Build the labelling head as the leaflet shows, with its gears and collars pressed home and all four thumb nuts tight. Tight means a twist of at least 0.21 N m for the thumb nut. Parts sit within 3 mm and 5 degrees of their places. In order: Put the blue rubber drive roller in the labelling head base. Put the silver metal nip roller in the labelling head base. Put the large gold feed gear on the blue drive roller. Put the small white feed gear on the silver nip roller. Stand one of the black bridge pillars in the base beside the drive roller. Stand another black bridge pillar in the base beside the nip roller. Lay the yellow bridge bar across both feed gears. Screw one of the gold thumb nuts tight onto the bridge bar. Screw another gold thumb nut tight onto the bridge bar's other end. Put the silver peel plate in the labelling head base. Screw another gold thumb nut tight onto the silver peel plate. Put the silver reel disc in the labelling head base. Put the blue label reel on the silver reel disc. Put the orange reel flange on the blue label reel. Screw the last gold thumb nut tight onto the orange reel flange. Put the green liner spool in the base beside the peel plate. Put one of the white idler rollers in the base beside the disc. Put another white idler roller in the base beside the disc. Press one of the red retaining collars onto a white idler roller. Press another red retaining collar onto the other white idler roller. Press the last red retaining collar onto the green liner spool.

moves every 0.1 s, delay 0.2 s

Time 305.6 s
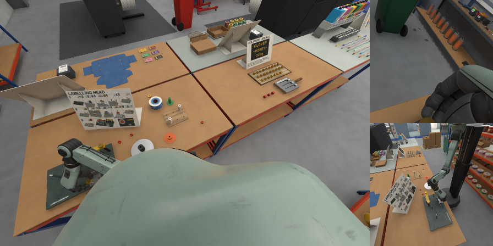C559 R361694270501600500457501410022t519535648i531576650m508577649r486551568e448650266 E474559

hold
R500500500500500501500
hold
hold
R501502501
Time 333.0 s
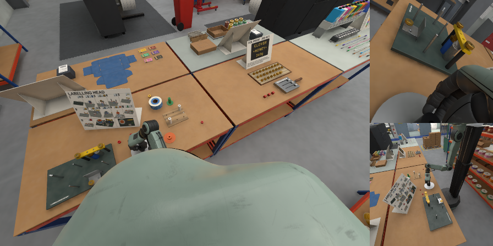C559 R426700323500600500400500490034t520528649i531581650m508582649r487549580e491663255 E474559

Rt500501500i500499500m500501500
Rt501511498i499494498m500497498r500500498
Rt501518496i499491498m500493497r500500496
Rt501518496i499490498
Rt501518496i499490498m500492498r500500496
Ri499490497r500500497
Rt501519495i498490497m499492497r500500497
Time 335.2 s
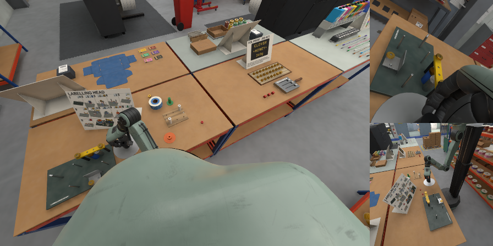C559 R410666316500600501400500491030t519530648i531579650m508579649r487551568e479660268 E474559

R440495477
R440498476
R440499476
R440499476
R440499477
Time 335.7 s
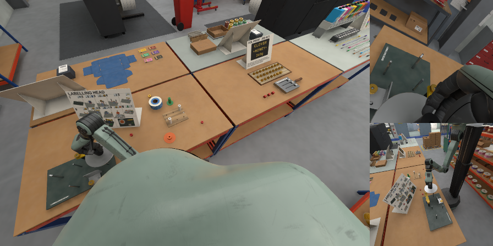C559 R377661304501600500400501490030t519530648i531579650m508579649r487551568e462655271 E474559

R440500477
R440500477
R440500476
R441502477
R443505478500500502500
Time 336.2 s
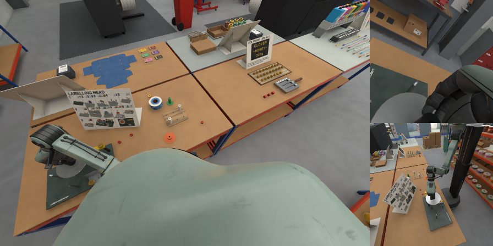C559 R343662291502600500400502490030t519530648i531579650m508579649r487551568e441645269 E474559

R449510480
R456513484
R472514490t504525493
R487512496
R497508500
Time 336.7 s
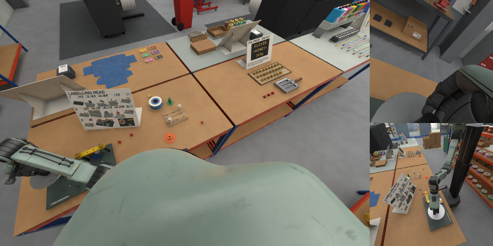C559 R313666279502600500401502490030t519530648i531579650m508579649r487551568e423630266 E474559

R500503501
hold
hold
hold
hold
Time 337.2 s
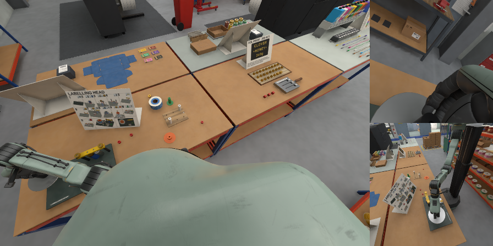C559 R309670278500600500400500490030t520530648i531579650m508579649r487551568e421629265 E473559

hold
hold
hold
R501498501
hold
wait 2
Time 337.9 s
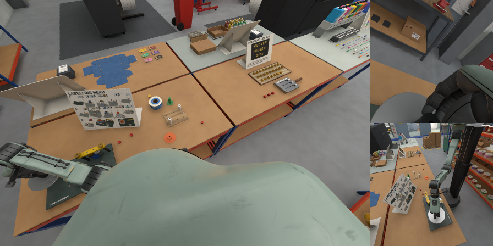C559 R310670278500600500400500490030t520530648i531579650m508579649r487551568e421629265 E474559

R501503499
R501507499
R501510499
R500511500
R500509500t502525493m500491497
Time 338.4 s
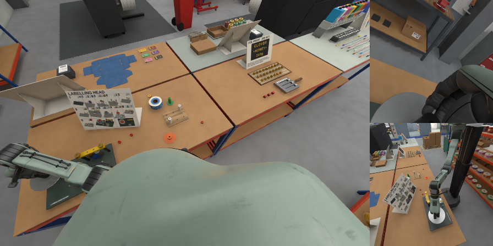C559 R310673278500600500400500490030t520530648i531579650m508579649r487551568e422629265 E474559

R500505500
R501503500
R501502500
hold
hold
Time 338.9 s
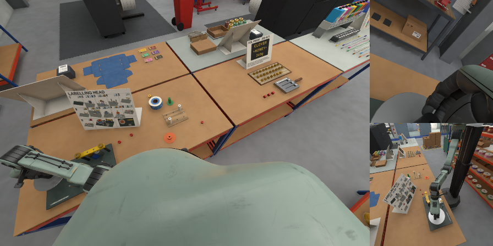C559 R310677278500600500400500490030t520530648i531579650m508579650r487551568e422630265 E474559

hold
R501503500
R501510500
R501519500
R500527500501500500500
R501529499
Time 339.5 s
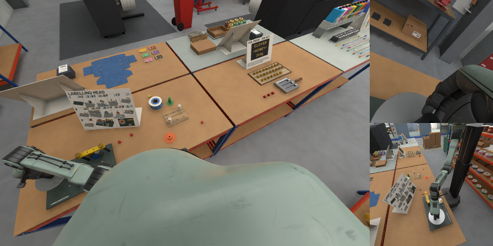C559 R310680278500600500400500490030t520530648i531579650m508579650r487551568e423630265 E474559

R501527499
R501519500
R501511500
R501505500
R501502500
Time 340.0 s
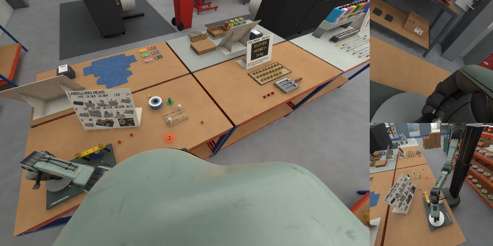C559 R310694278500600501400500490030t520530648i531579650m508579650r487551568e423631264 E474559

hold
R500500500
hold
hold
hold
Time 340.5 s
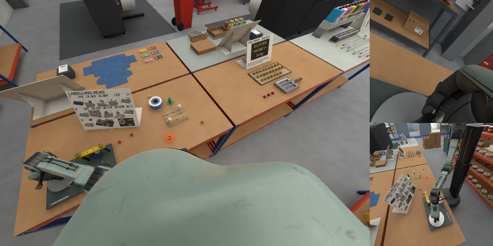C559 R310696278500600501400500490030t520530648i531579650m508579650r487551568e423631264 E474559

hold
Rt501513497i499493498m500495498
R501498500t501500500i500499500m500499500
Rt500499500i500501500m500501500
R500497500
R501493500t500500499i500501500m500501500
R501488500t500499500m500501500
